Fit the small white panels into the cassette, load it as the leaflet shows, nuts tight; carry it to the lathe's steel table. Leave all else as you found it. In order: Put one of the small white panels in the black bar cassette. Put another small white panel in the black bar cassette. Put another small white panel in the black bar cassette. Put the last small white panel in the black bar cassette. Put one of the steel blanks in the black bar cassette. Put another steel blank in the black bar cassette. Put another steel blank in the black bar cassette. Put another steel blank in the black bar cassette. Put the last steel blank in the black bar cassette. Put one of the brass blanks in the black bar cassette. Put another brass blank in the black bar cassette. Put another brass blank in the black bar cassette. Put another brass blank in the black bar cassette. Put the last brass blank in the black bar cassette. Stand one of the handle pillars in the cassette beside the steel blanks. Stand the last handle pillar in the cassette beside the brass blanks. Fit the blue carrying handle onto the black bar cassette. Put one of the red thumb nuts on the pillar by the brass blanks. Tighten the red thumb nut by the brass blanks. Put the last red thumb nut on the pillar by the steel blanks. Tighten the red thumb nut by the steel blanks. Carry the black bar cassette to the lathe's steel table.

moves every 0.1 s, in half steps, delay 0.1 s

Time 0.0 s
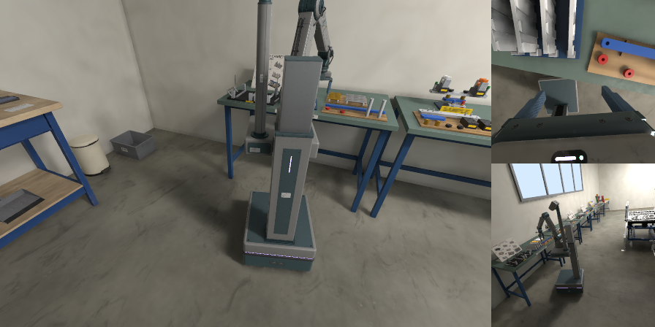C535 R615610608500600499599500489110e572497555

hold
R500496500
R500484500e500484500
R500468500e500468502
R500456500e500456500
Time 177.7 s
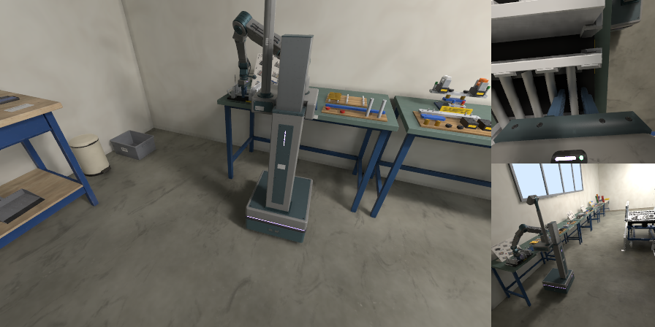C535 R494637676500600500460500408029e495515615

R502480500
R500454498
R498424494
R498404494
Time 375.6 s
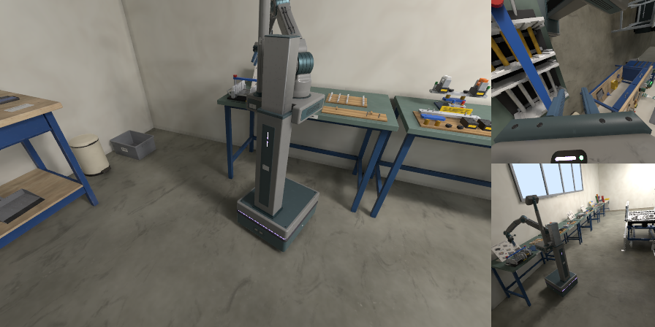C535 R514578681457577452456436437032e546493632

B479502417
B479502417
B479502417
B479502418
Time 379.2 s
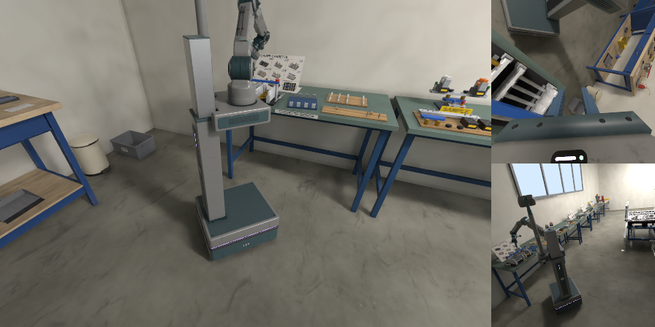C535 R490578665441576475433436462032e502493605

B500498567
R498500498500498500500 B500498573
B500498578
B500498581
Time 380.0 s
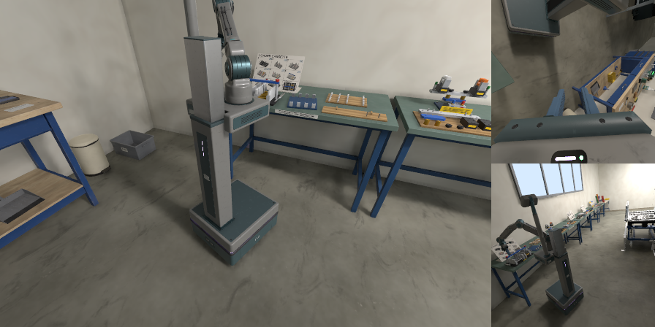C535 R431578656458576451457436437032e468493607

B501498575
B501498570
B501498563
B501498555
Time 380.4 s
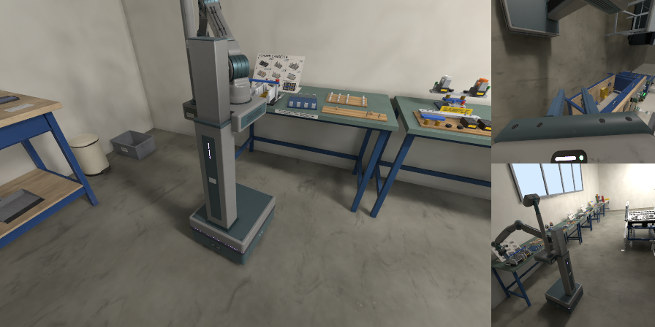C535 R404578643469577443471436429032e451493602

R502500500 B501498546
B501498536
R502500502 B501498526
B501498516
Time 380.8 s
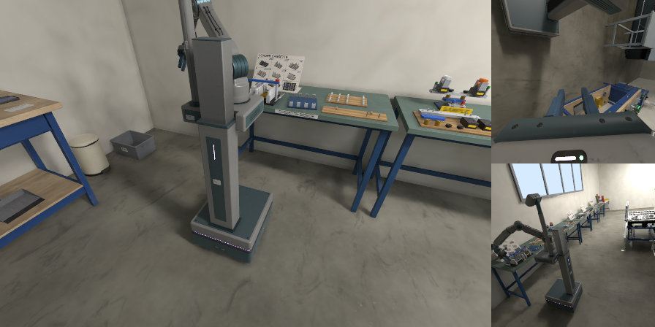C535 R391578632477577440480436426032e441493598

R502500502500502500500
hold
hold
hold
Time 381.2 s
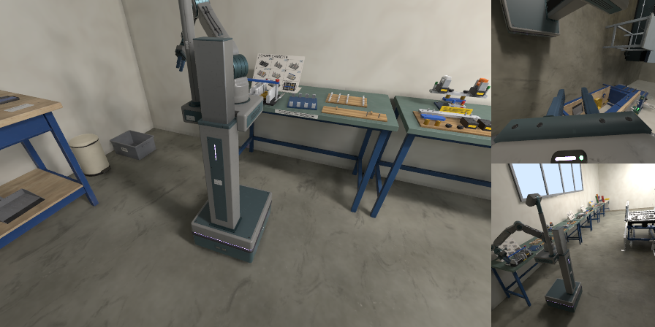C535 R389578631477577440481436426032e439493597

hold
B500500500
R506502502502500498500
R519510507504498496500
R533518514505494492500
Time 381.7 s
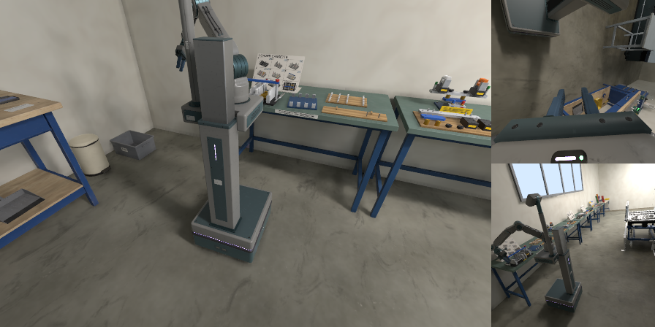C535 R389579631478577440481436425032e439493597

R550526522509492487500e507502510
R564532531513490483500e511502511
R583538536516486479500e511502511
R597540541518484477500e511502511
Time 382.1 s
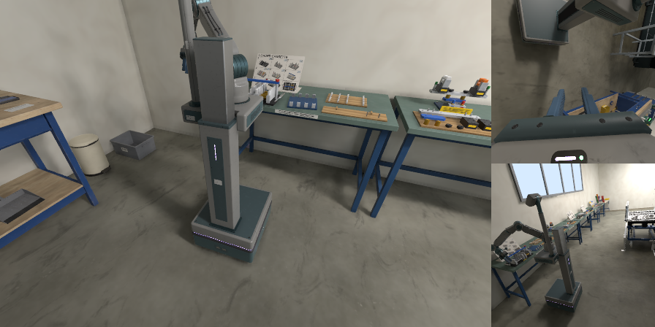C535 R399584635488582444480443421032e441493598

R612540548518480473500e513502513
R628538553518476469500e513504515
R639534558518470467500e515506517
R647526561517466465500e517504517
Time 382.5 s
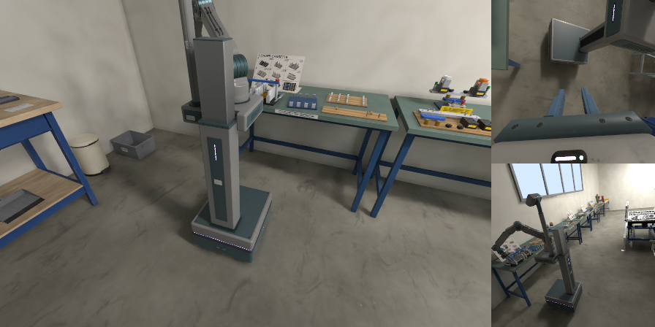C535 R422593645511589455482457411032e443494601

R655516565517464463500e519504517
R657508567513460461500e519504517
R657500567509454459500e517506517
R655494557501448456500e507510514
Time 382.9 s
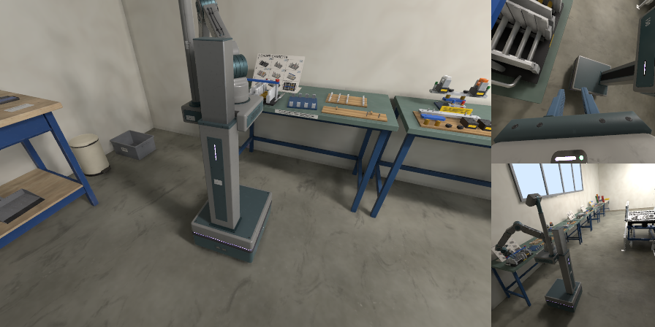C535 R455597658544585472497470405032e448495605

R647488541488442449500e491516509
R635478530476438444500
R616470528468438442500
R600462529464440445500
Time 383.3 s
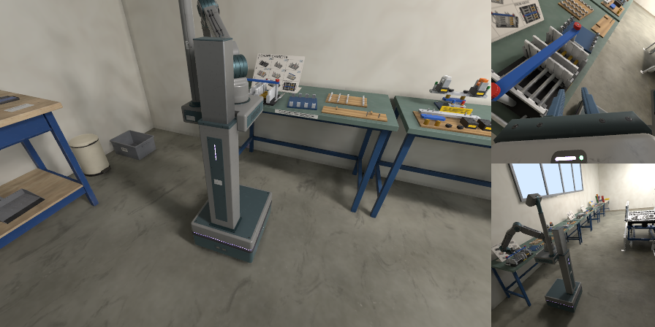C535 R486595666577563491523459412032e447498608

R583458532460442445500
R565458533458446447500e466522497
R551462532458450451500e466522497
R536466529459456455500
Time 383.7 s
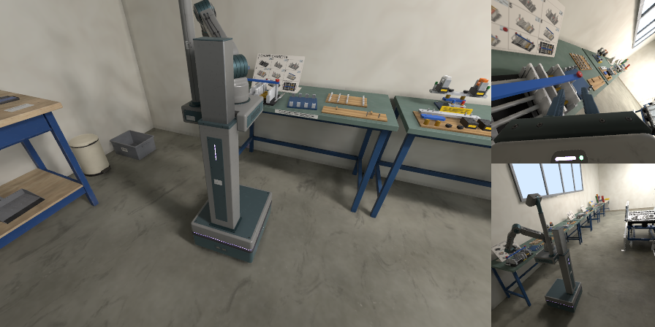C535 R505587673594530515532426441032e442502608

R526470526459460457500
R518476523461466461500
R511482519465472466500e478516496
R507488516470476470500
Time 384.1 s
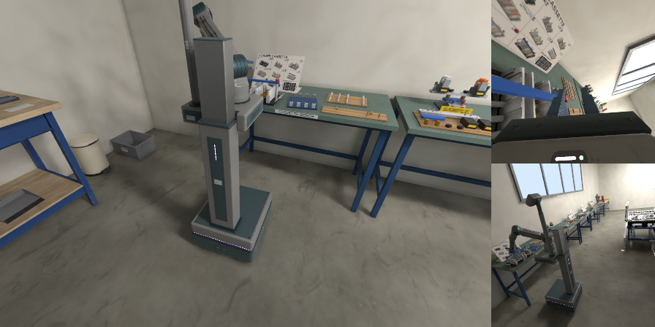C535 R512580678593509537519405475032e437505607

R503492514474480476500
R503494510479486482500
R502496506485490487500
R500498502493494492500
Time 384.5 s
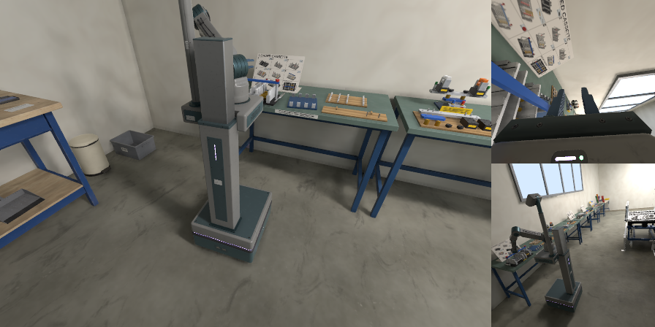C535 R513578681587501549504400496032e434507607

hold
R500500500500500500500
hold
hold
R498524500500498500505
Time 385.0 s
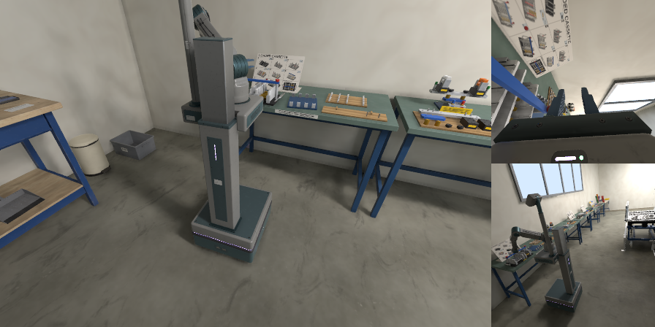C535 R513577682586500551500400499032e434507607

R494548500
R490564501
R490566501500498500497
R496566498
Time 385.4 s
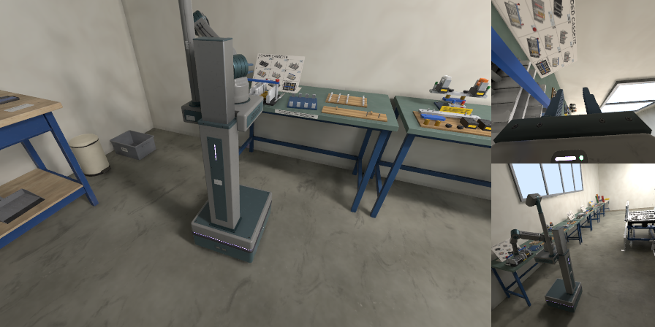C535 R512587682585500552500400499037e432514610

R500562498e485554519
R502562500
R500560502
R502554500
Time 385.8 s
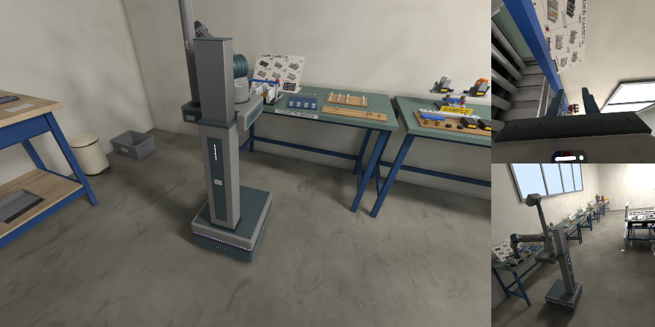C535 R512601682585500552500400499034e429526615

R502542498
R500524498
hold
hold
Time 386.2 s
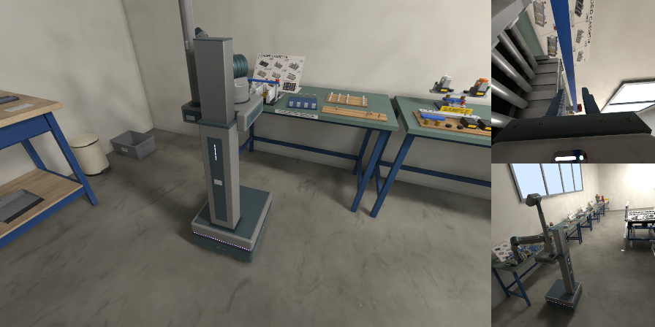C535 R512608682585500553500400499034e429533618

hold
hold
R510500505
R521502510500502500500
R529502516
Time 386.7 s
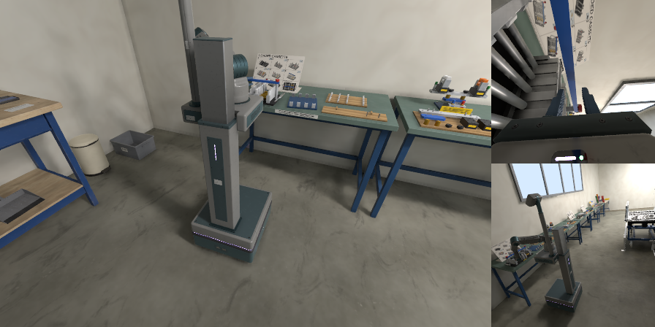C535 R513608682585500552500400499034e429534618

R530502520
R534500520
R534500522
R532500522
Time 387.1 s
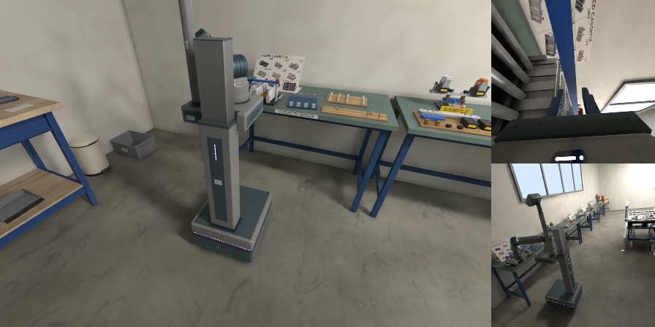C535 R520609686586500552500400499034e433535621

R527500518
R517500511
hold
R500500500
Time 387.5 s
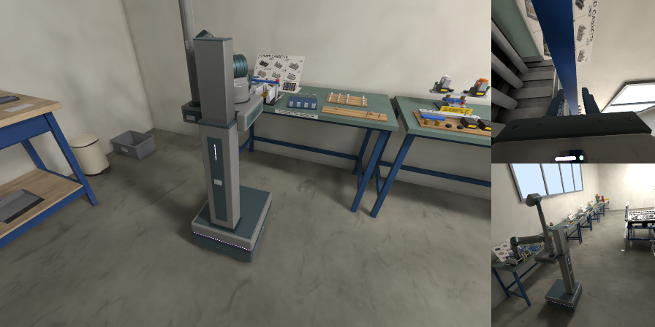C535 R524609689586500552500400499034e437537624

hold
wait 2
R500500500500500500466
hold
hold
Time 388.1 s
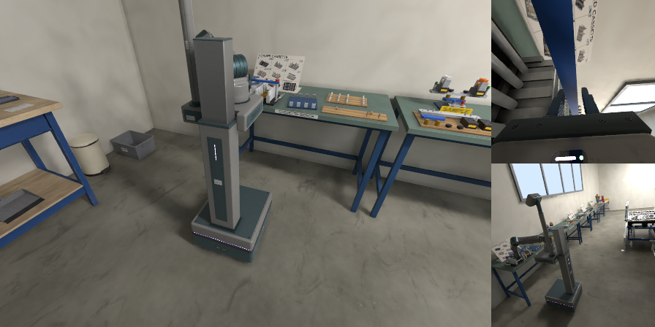C535 R524609690586500552500400499017e437537624

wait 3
R500494500
R500488498
R500480498
R500472498
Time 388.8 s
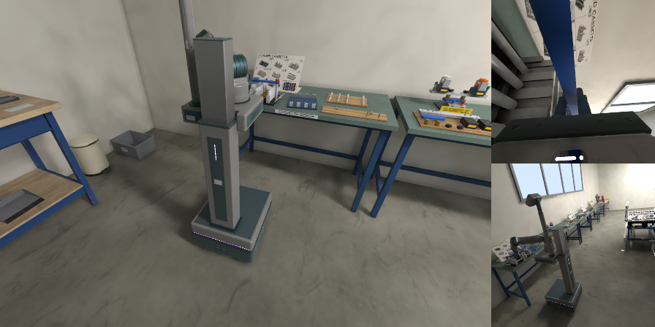C535 R524608690586500552500400499014e437536624

R502462498500500500500
R502452498
R502442498
R502438498
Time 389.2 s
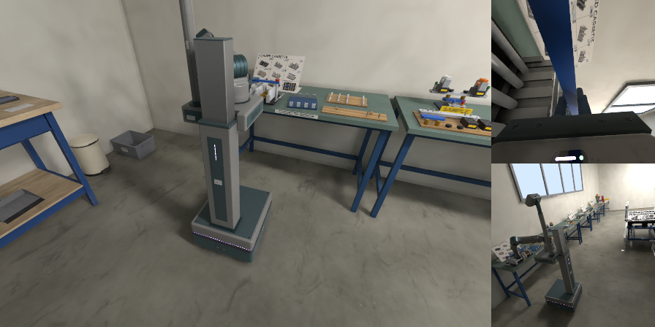C535 R524608690585502552501400501014e437534623

R502444498
R502452498
R502458498
hold
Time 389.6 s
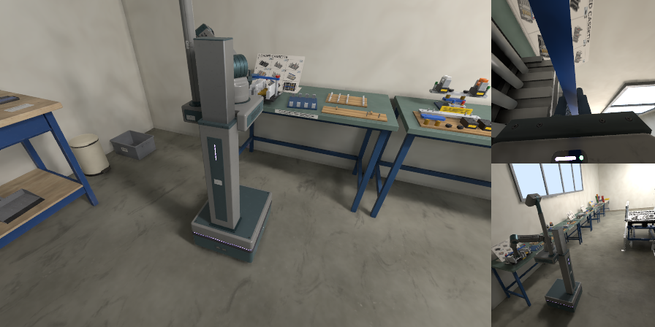C535 R524601690585502552502400501014e437529621

hold
hold
hold
hold
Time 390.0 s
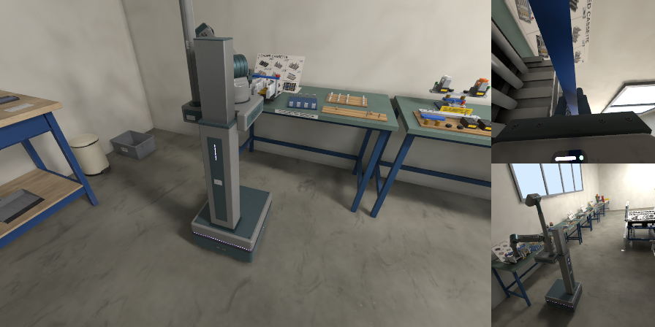C535 R524600690585502552502400501014e437528621

hold
hold
hold
B498500500
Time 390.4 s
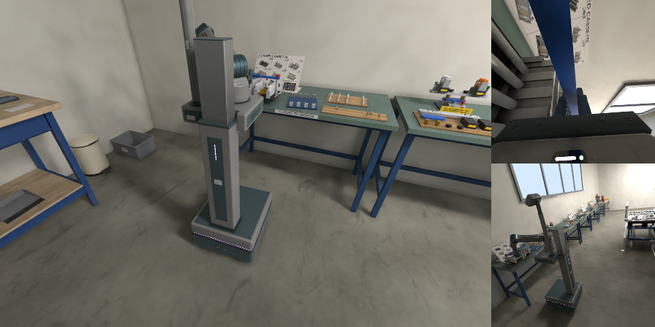C535 R524600690585502552502400501014e437528621

B494500500
B489500500
B485500500
B481500500
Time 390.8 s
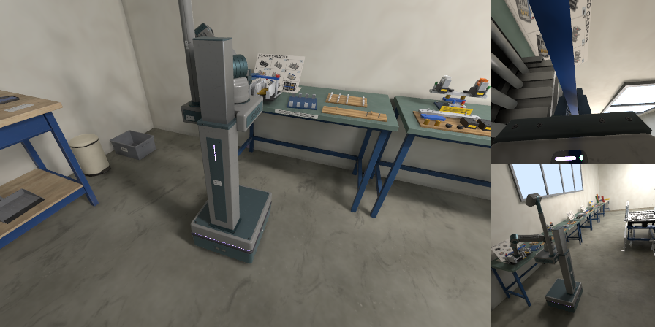C535 R523601688585502552502400500014e436528619

B477500499
B473500499
B469500499
B466500499
